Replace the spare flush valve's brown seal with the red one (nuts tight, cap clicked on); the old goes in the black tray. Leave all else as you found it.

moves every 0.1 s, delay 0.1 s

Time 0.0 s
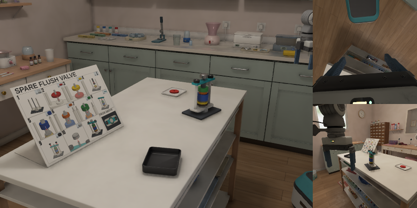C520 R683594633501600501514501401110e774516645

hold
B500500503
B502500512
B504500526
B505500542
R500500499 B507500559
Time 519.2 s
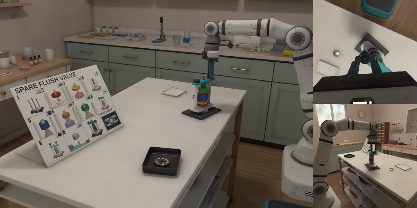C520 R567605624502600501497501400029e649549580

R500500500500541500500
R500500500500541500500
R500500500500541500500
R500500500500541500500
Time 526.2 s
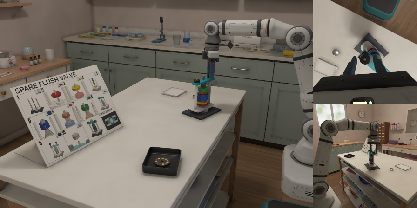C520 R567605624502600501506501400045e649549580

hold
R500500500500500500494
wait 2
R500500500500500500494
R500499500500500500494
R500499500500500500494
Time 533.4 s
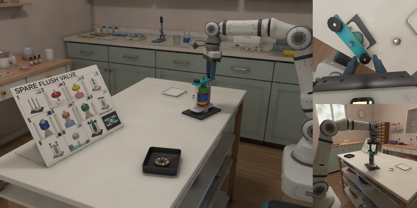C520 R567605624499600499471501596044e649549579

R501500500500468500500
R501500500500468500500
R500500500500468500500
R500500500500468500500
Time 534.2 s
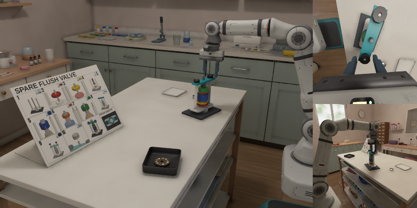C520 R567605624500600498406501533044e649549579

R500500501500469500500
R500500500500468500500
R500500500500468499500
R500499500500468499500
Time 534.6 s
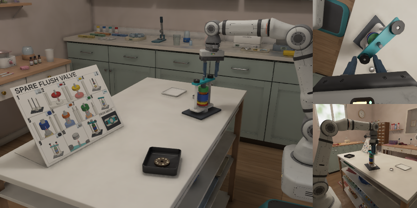C520 R567605624501600498401500488044e649549580

R500500500500468500500
R500500500500468500500
R501500500500468500500
R500500501500468500500
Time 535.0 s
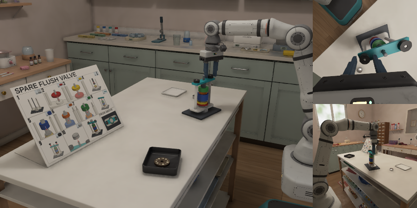C520 R567605624502600499417501444044e649549580

R500499500500468500500
R500499500500469500500
R500500500500469500500
R500500500500468500500
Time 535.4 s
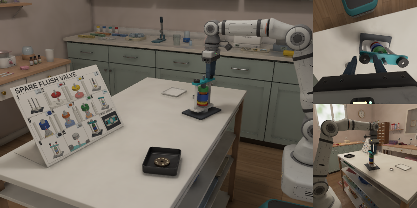C520 R567605624502600500450501413044e648549580

R500500500500468500500
R500500500500468500500
R500500500500475500500
R500500500500487500500
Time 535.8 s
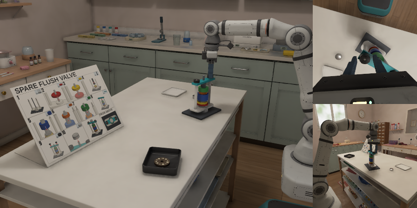C520 R567605624502600501495501400044e648549580

hold
hold
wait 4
R501500500500500500494
hold
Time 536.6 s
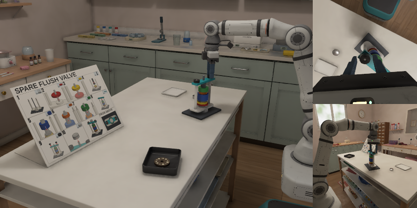C520 R567605624502600501506501400044e648549580

hold
R500499499500500500494
R500499499500500500494
R500500500500500500494
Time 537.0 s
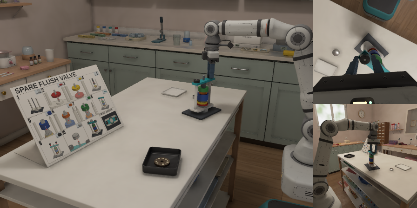C520 R567605624502600501506501400033e649549580

R500500501500500500494
R500500500500500500494
hold
hold
R500500500500500500494
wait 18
R500500500500509500500
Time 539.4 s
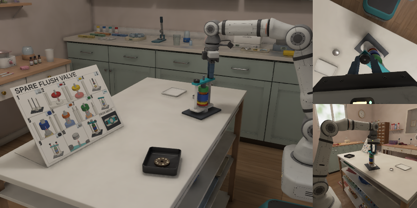C520 R567605624502600501506501400028e649549580

R500500500500525500500
R500500500500537500500
R500500500500536500500
R500500500500526500500
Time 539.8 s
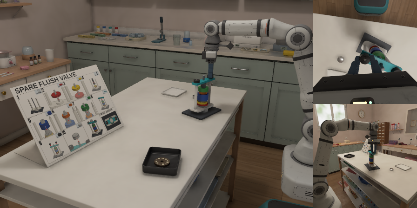C520 R567605624502600500471501404029e648549580

R500500500500493500504
R500500500500484500500
hold
hold
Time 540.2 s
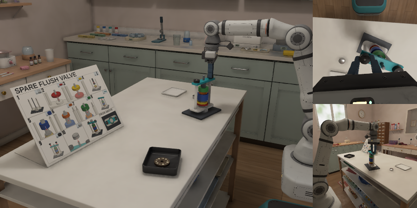C520 R567605624502600500471501404029e648549580

R500500500500499500504
R500500500500500500516
hold
hold
hold
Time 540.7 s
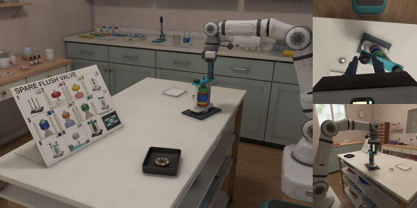C520 R567605624502600500471501404043e648549580

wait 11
R500500500500499500500
hold
R500500500500499500500
hold
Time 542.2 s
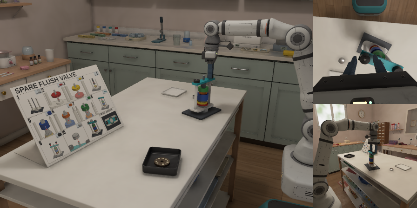C520 R567605624502600500472501404045e648549580

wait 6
R501499500500500500494
hold
hold
R500500500500500500494
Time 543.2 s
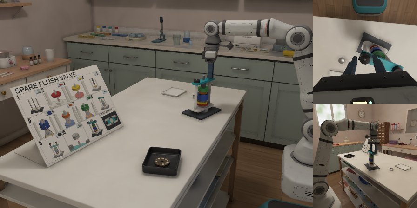C520 R567605624502600500473501404039e649549580

hold
R500500500500500500494
hold
R500500500500500500494
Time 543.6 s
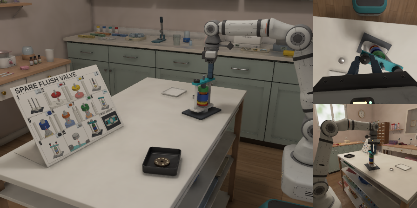C520 R567605624502600500473501404029e649549580

hold
R500500500500500500494
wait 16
R500500500500501500500
R500500500500505500500
R500500500500510500500
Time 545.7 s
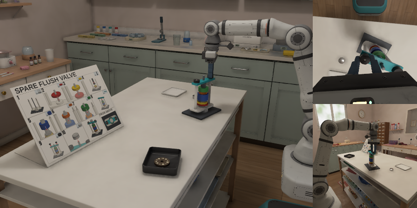C520 R567605624502600500472501404028e649549580

R500500500500512500500
R500500500500509500500
R500500500500506500500
R500500500500505500500
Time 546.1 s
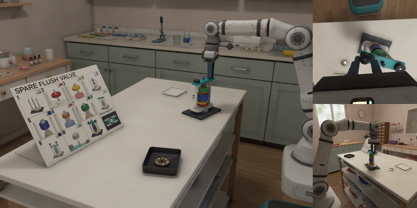C520 R567605624502600500461501408029e648549580

R500500500500505500500
R500500500500505500500
R500500500500505500500
R500500500500505500500
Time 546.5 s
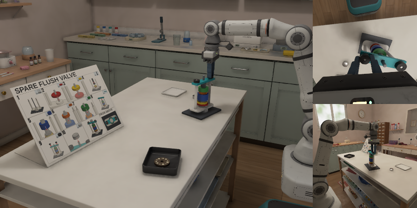C520 R567605624503600500456501410029e648549580

R500500500500504500500
R500500500500499500500
hold
hold
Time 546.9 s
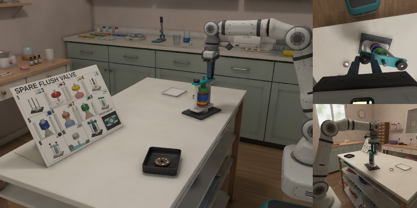C520 R567605624503600500454501411029e648549580

hold
hold
R500500500500500500516
hold
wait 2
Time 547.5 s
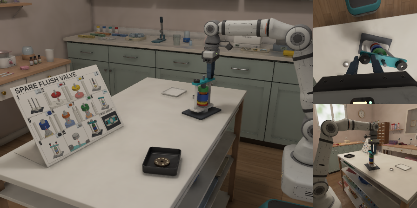C520 R567605624503600500454501411039e648549580

hold
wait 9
R500500500500498500500
R500500500500492500500
R500500500500487500500
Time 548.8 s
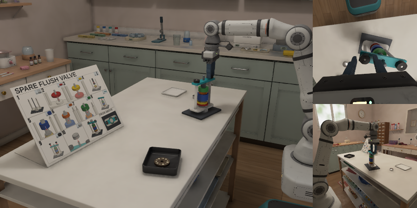C520 R567605624503600500456501410045e648549580

R500499500500487500500
R500499500500492500500
hold
hold
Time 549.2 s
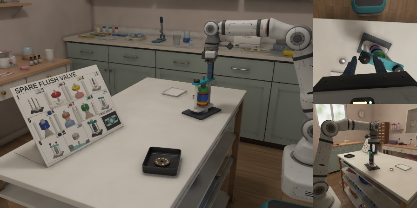C520 R567605624502600500470501405045e648549580

hold
R501500500
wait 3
R500500500500500500460
R500500500500500500460
R500500500500500500460
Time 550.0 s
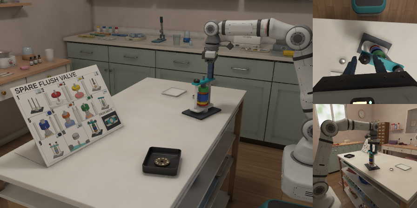C520 R567605624503600500470501405045e648549580

R500500500500500500460
R500500500500500500466
hold
hold
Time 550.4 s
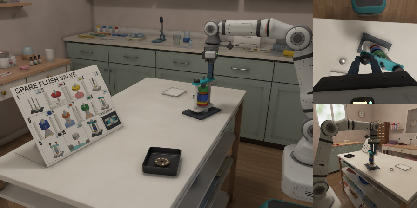C520 R567605624503600500470501405028e648549580

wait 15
R500500500500500500500
hold
hold
hold
R500500500500501500500
R500500500500505500500
R500500500500510500500
R500500500500512500500
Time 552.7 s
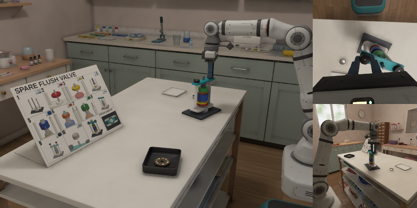C520 R567605624503600500467501406028e648549580

R500500500500496500500
hold
hold
R500500500500499500500
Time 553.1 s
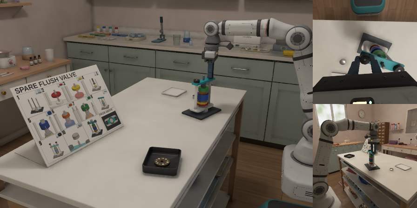C520 R567605624503600500467501406028e648549580

hold
R500500500500499500517
hold
hold
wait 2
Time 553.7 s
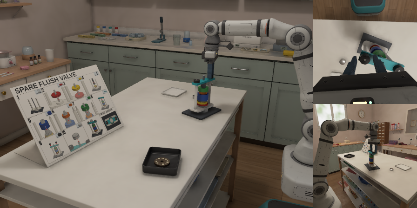C520 R567605624503600500468501405045e648549580

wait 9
R501495500
R501490499
R500487499
R500487500
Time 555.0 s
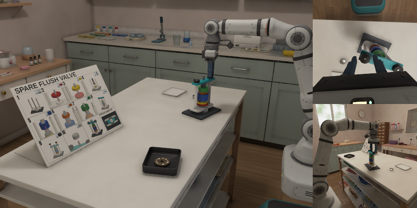C520 R567603624502600500468501405045e649549580

R499487504
R498486509500499500500
R494487517500494500500
R491489524500488500500
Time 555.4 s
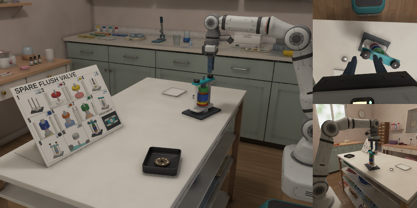C520 R567597625502600500468501405045e647550581

R490494530500485500500
R490499532500484500505
R491502533500483500500
R491503533500483500509
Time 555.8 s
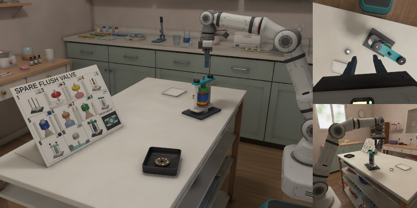C520 R563594637502600500488501401045e639554588

R491507533500483501500
R492511532501483501500
R493514531501483500500
R493516530500483500500
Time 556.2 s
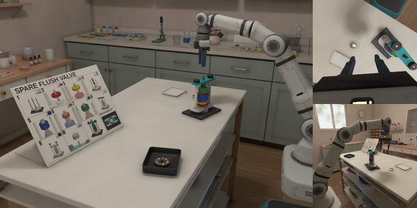C520 R559597650501600501513501401054e632560597

R494522526500483500500
R497526521500483501500
R499529514501483501500
R500532512501484500500
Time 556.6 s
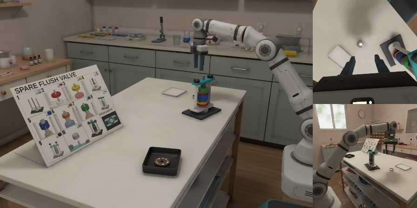C520 R557606661501600501537501407054e628566604

R500534509500483500500
R499534508500483500500
R499534506500483501500
R499533503500484501500
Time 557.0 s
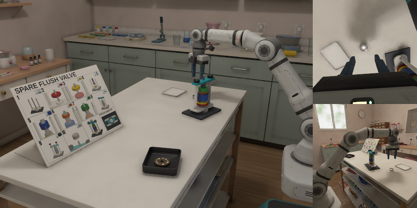C520 R557620666501600501559501419054e628567606

R499531502500489500500
R499528500501495500500
R500525499
R502521500500499500500
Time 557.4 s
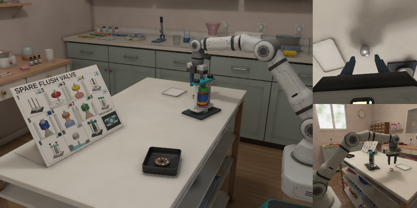C520 R556633666500600502571501430054e627567606

R502518501
R501514501
R501507500
hold
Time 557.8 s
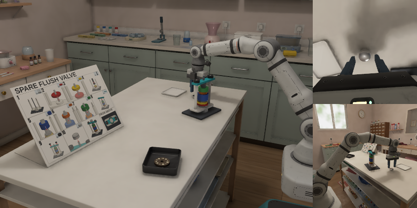C520 R557641667500600502572501430054e627568607

hold
hold
R500500500
R500502500
R500504500
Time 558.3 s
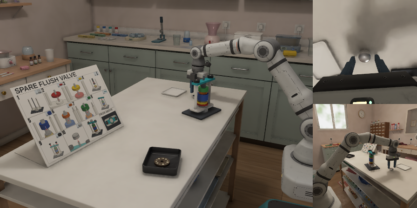C520 R557642667500600502572501430054e627568607

R500506500
R500505501
R500505501
R501505500
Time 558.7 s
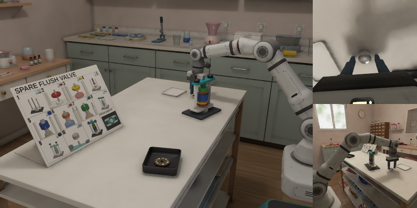C520 R557644667500600502572501430054e627568607

R501506500
R501505500500501501500
R500505500
R500503500
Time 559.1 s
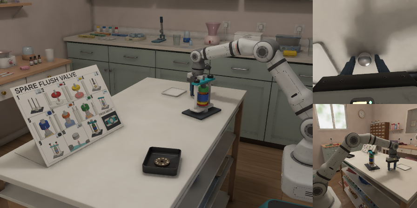C520 R557647667499600502571502430054e627568608

hold
hold
hold
R500500500500500500460
R500500500500500500460
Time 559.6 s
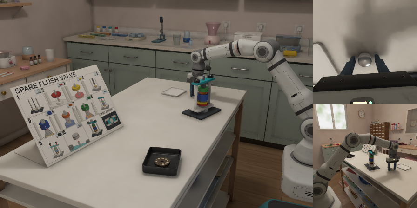C520 R557647667499600502571502430054e627568608

R500500500500500500460
R500499500500500500460
R500499500500500500462
hold
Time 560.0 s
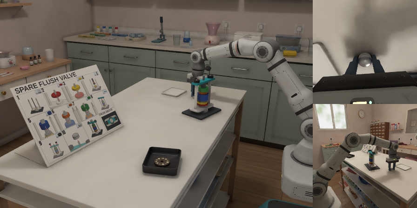C520 R557647667499600502571502430037e627569608

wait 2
R500497500
R500493500
R500490500
R500489500
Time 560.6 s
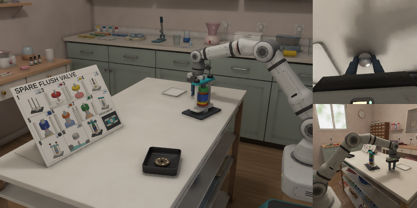C520 R557646667499600502571502430037e627568608

R499486500
R499481499
R499474499
R500466499
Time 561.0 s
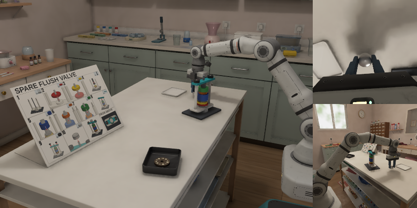C520 R557640667499600502571502430037e627568607

R500461498
R500458496
R499457495
R499456493
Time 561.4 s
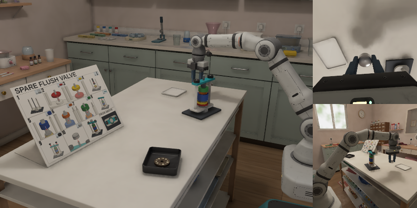C520 R557625666499600502571502430037e628566606

R498456490
R498457487
R498460482
R498465475
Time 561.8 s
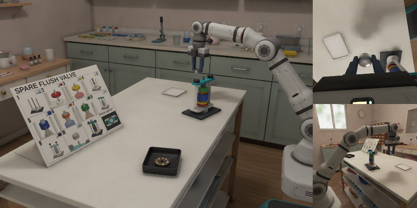C520 R556606662499600502571502430037e627567605

R497470468
R496476463
R498481460
R501485458
